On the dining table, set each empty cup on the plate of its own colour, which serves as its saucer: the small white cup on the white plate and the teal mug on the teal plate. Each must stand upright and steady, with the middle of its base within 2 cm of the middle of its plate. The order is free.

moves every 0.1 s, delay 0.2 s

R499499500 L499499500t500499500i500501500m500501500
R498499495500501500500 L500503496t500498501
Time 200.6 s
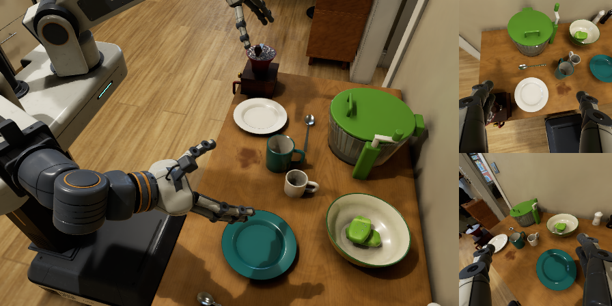C549 R498615336575544549542524413126t500425646i512574647m488574647e432590321 L519611462550584478457501409126t500575645i512426647m488426647e466568471

R496499487500503500500 L502510489t500491503i500507502m500507502
R493499479500505500500 L506518481t500496500i500504500m500504500
R490499472500506500500 L510524475t500494502i500505502m500505502
R488499468500507500500 L513528469500500501500t500486503i500512503m500512503
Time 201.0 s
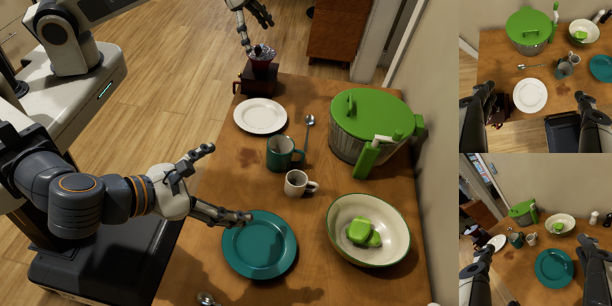C549 R497615333577544547540524412126t500425646i512574647m488574647e432590320 L520614459550584478458501409124t500570647i512429647m488429647e466570469

R487499467500507500500 L515531464t500499500i500501500m500501500
R487499470500507500500 L513533461501500501500t500493501i500506501m500506501
R487499474500507500500 L509535460t500506497i500496498m500496498
R489499479500506500500 L505536460500500501500t500496500i500503500m500503500
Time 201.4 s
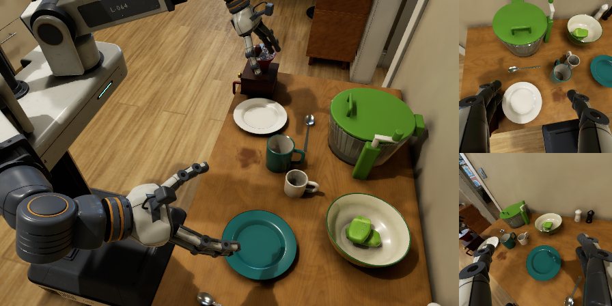C549 R493615319581544539531525408126t500425646i512574647m488574647e425590312 L527628444549585478457501410110t500563648i512436649m488436649e472581457

R491499483500504500500 L501537461t500508497i500494498m500494498
R494499489500503500500 L498536462500499501500
L495536465500499501500
L494534469500500501500
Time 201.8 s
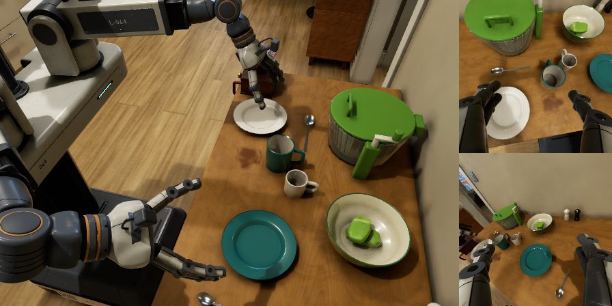C549 R489615311583544533524525406126t500425646i512574647m488574647e422590309 L528643428547585479458501409117t500567646i512433648m488433648e474593444

L495532475
L497527481500500501500
L500523488
L501515494
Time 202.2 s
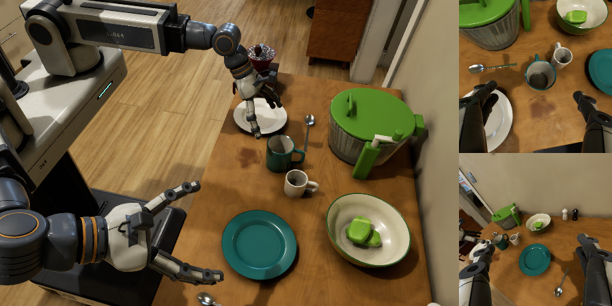C549 R489616311584544533524525406126t500425646i512574647m488574647e422590309 L527655418547586479458500409122t500570645i512431647m488431647e474600437

L500507498
hold
L500499500
hold
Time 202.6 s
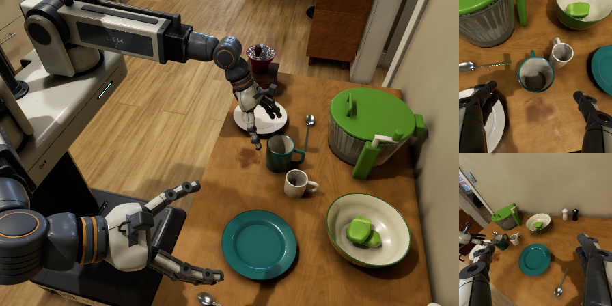C549 R489615311584544533524525406126t500425646i512574647m488574647e422590309 L527661416546586479458500409122t500570645i512431647m488431647e474606434

hold
hold
L499498501
L499497501
hold
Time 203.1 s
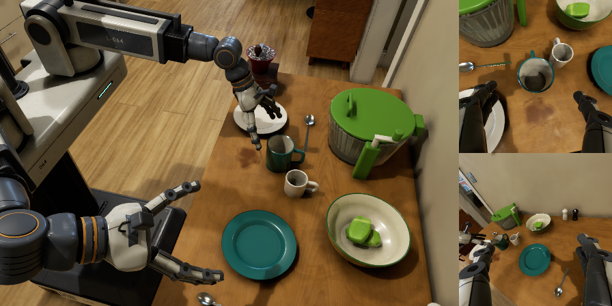C549 R489616311584544533524525406126t500425646i512574647m488574647e422590309 L527661416546586479458500409122t500570645i512431647m488431647e475606434

hold
L500500500
L503507499
L506514497
L510521495
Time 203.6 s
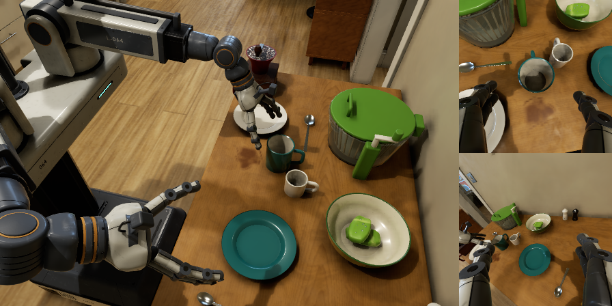C549 R489616311584544533524525406126t500425646i512574647m488574647e422590309 L527660416546586479458500409122t500570645i512431647m488431647e475606434

L512524494
L512525494
L511522495
L509517496500500500500
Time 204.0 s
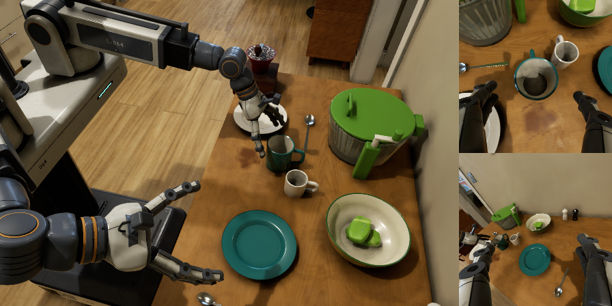C549 R489616311584544533524525406126t500425646i512574647m488574647e422590309 L532670414546586479458500409122t500570645i512431647m488431647e480614432

L507512497
L503506498
hold
L499499501
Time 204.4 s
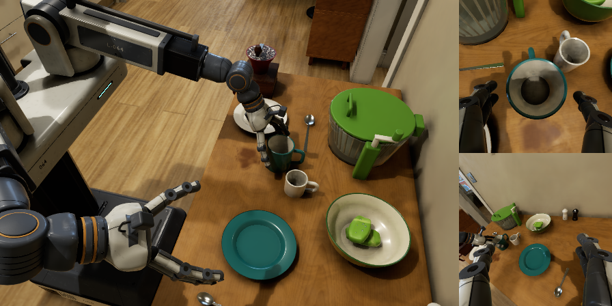C549 R489616311584544533524525406126t500425646i512574647m488574647e422590309 L535676412546586479458500409122t500570645i512431647m488431647e483618431

hold
hold
L501501499t500491500i500507500m500507500
L503503499t500487500i500511500m500511500
L503503499i500511500m500511500
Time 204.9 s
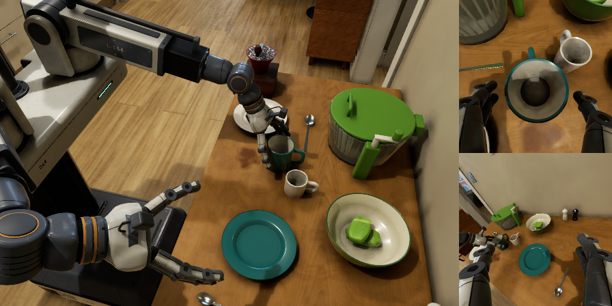C549 R489616311584544533524525406126t500425646i512574647m488574647e422590309 L535677412546586479458500409122t500570645i512431647m488431647e483619430

L502502499t500493500i500510500m500510500
Lt500496500i500510500m500510500
Lt500496500i500511500m500511500
Lt500495500i500510500m500510500
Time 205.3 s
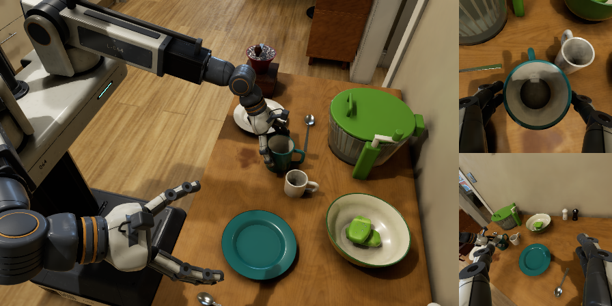C549 R489616311584544533524525406126t500425646i512574647m488574647e422590309 L537678411546586479458500409095t500557646i512445647m488445647e485620430

Lt500493500i500511500m500511500
Lt500492500i500511500m500511500
Lt500491500i500499500m500504500
Lt500499500i500502499m500502499
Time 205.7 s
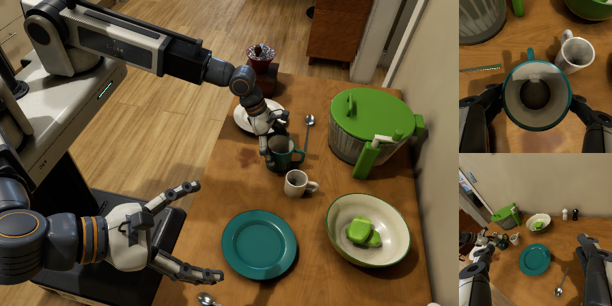C549 R489616311584544533524525406126t500425646i512574647m488574647e422590309 L537678411546586479458500409080t500552646i512455647m488455647e485620430

Lt500488500i500510499m500509499
Lt500479498i500519497m500518497
L500498501t500475497i500520497m500520497
L500492500t500472496i500523496m500523496
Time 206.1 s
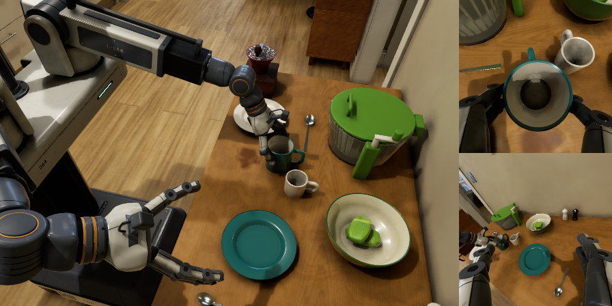C549 R489616311584544533524525406126t500425646i512574647m488574647e422590309 L537678411546586479458500409075t500549646i512457647m488458647e485620430

L499485499
L498476497t500472496
L497470494
L497470491
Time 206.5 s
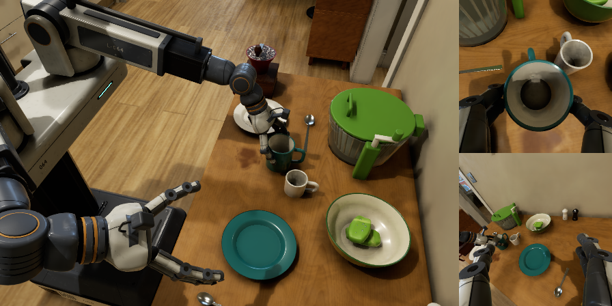C549 R489616311584544533524525406126t500425646i512574647m488574647e422590309 L537676411546586479458500409072t500548646i512459647m488460647e485618430

L496475489
L497484493
hold
hold
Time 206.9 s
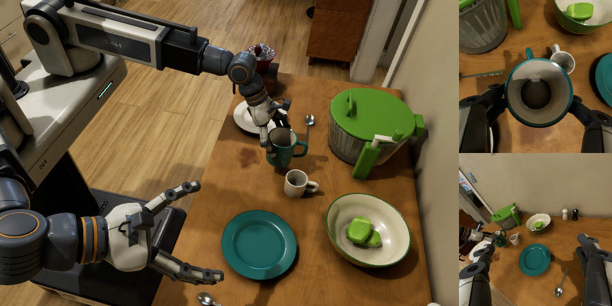C549 R489616311584544533524525406126t500425646i512574647m488574647e422590309 L536666408546586479458500409071t500548646i512459647m488461646e484610427

hold
L494495493500501500500
L486490486500502500500
L476485481500503500500
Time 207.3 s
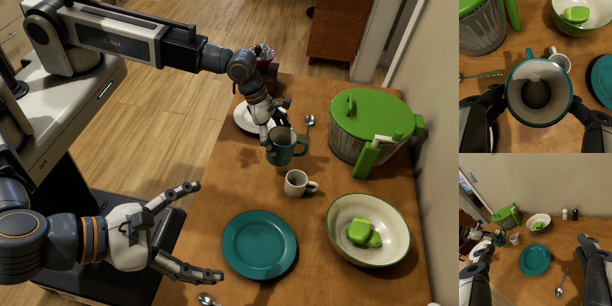C549 R489616311584544533524525406126t500425646i512574647m488574647e422590309 L535664407546586479458500409071t500548646i512459647m488461646e483609426

L469483479499504499500
L464484471499505499500
L465487463499505500500
L472493455500505500500
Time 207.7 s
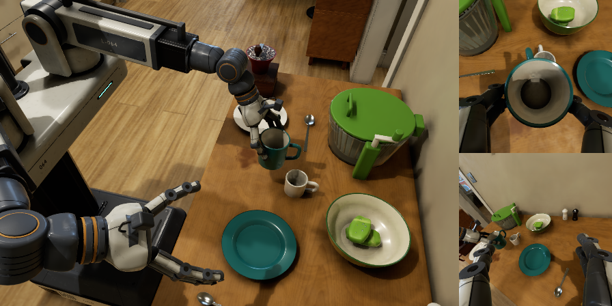C549 R489616311584544533524525406126t500425646i512574647m488574647e422590309 L527660400545586477455500411071t500548646i512459647m488461646e476605422

L480500449500505500500
L488506446499505500500
L494509446499505500500
L499511447499505500500
